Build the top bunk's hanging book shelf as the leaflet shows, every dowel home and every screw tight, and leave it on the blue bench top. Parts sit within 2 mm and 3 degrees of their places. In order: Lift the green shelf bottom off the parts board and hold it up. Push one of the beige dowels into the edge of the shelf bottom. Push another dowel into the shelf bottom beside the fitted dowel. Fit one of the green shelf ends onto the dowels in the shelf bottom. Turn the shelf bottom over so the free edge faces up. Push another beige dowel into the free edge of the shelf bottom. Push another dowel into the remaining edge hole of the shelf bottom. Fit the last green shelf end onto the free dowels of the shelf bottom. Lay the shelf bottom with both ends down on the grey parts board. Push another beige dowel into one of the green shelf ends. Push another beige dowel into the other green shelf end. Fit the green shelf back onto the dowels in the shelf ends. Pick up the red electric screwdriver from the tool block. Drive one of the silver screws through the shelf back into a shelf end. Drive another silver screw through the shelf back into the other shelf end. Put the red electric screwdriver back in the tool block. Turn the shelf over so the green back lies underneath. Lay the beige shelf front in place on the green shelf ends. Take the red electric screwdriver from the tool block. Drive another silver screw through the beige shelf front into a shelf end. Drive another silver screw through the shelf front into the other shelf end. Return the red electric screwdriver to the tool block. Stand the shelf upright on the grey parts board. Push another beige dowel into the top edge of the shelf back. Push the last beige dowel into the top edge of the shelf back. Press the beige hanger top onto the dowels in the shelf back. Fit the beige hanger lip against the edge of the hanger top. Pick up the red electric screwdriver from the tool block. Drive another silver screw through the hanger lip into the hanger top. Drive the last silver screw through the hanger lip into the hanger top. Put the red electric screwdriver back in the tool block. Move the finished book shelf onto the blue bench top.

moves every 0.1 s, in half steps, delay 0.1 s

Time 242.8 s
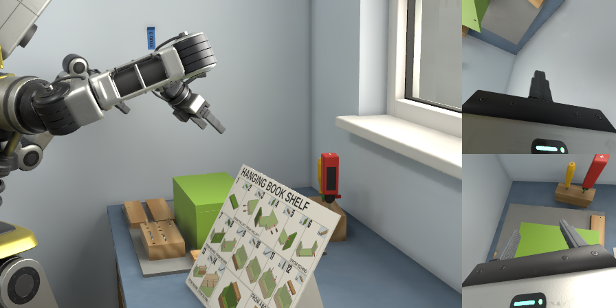C513 R492583686560569541557500418079e481527597 L419578743556570545436502577000e350598702

R602518472503512494500
R602518472503512494500
R602518472503510492500e507520475
R603516470503510492500e505516479
R602516472505512493500e506526483
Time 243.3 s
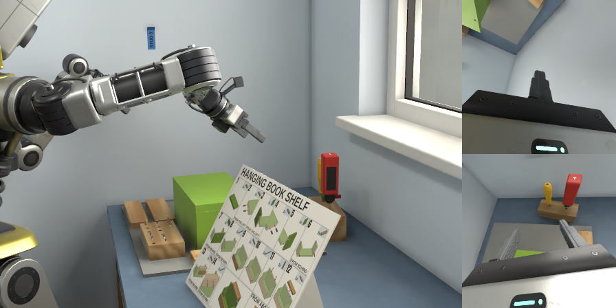C513 R520588678568564536548499412079e483533588 L419578743556570545436502577000e350598702

R600518473503512494500e508536488
R602518472503510494500e506530495
R600516473505510493500
R596518474505510493500
R587520477503510494500
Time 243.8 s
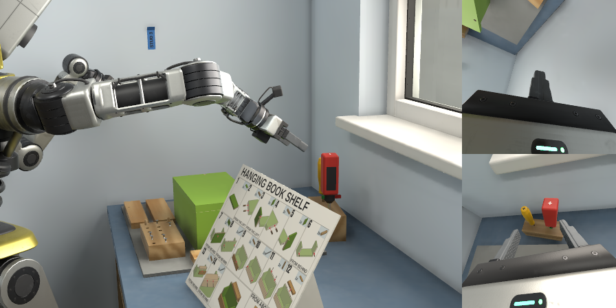C513 R547593670575559531539500408079e485541587 L419578743556570545436502577000e350598702

R563526488
R535532503501502499500
R514522506
hold
hold
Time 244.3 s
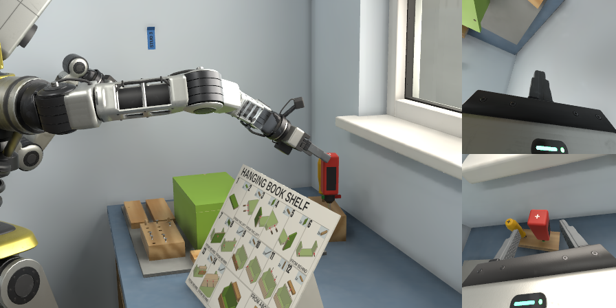C513 R557599669576558529536500407079e485544591 L419578743556570545436502577000e350598702

hold
R499500501
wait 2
R507512505
R514526506
R517532506
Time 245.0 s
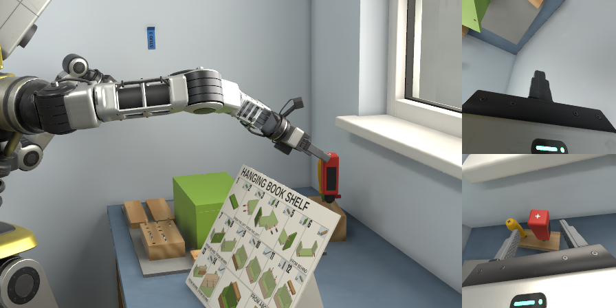C513 R558600670576558529536500407079e485546593 L418578743556570545436502577000e350598702

R518530505
R521528508501500499500e499514531
R524528508
R526524511
R529522511
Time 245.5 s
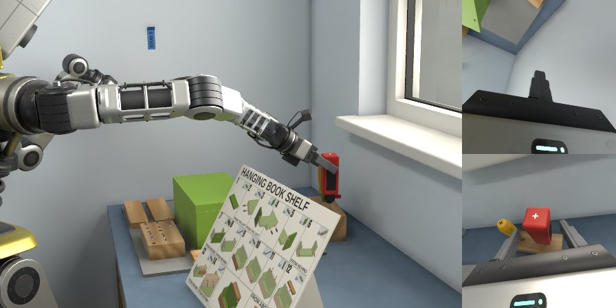C513 R563608672576557530536500407079e484550601 L419578743556570545436502577000e351598702

R529522511
R525520510
R514510506
R506502503
hold
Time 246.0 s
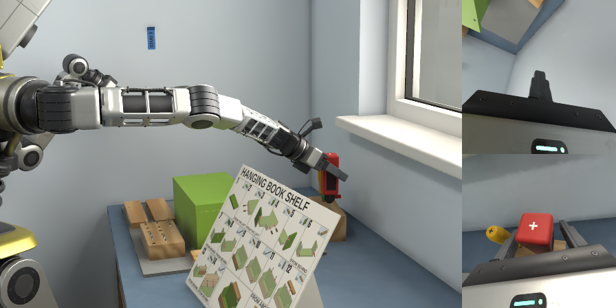C513 R569613674576557530536500407079e482555608 L419578743556570545436502577000e351598702

hold
R500500500500500500460
R499500499500500500460
R499500499500500500460
R499500501500500500460
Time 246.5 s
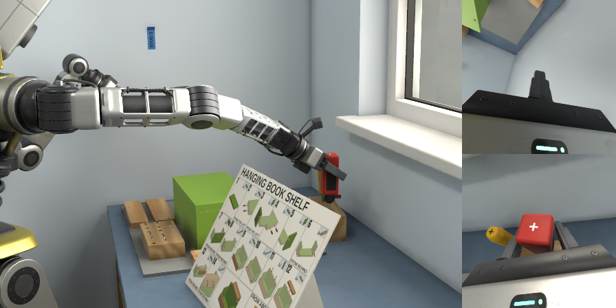C513 R569613674577557530536500407050e482555607 L419578743556570545436502577000e351598702

R499500501500502500490
R500500500500500500490
R500500500500500500490
hold
R500498500
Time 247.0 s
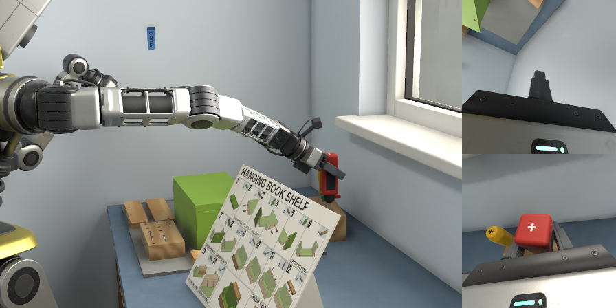C513 R569613674577557529536500407050e482555608 L419578743556570545436502577000e351598702

R500488500
R500472500
R501452501
R500440500
R500430500
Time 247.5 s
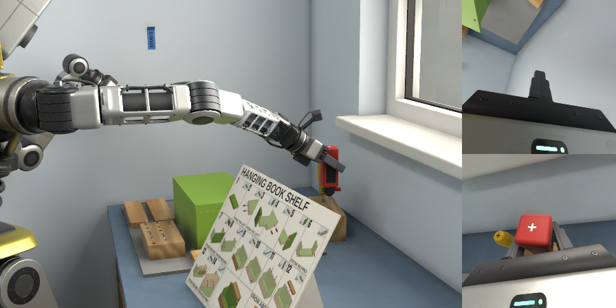C513 R569604674577557529535500406050e483551605 L419578743556570545436502577000e351598702

R496426496501498501500
R478432476500492500500e508452441
R459442456500486500500
R443450438500482500500
R435454429500480500500
